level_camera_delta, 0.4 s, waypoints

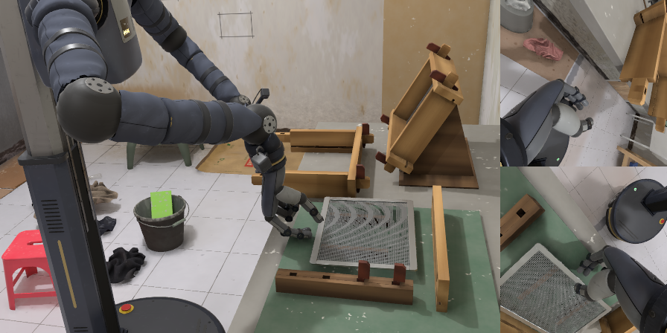R 74 550 942, 79 61 -3, -61 79 3, 20, tips 15 30 125, 24 64 125, 6 67 126, -10 40 66, -21 39 59. L -19 633 1453, -16 17 -97, -70 -71 -1, 24, tips 15 -28 124, 21 -67 125, 4 -67 125, -13 -67 122, -28 -69 109. Camera 1413, -3 41 91, 100 8 0

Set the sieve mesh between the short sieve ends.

R503503500500500502499t500499500i500500500m500498499l500500500 L500500500t500500500i500500500m500500500r500500500l500500500
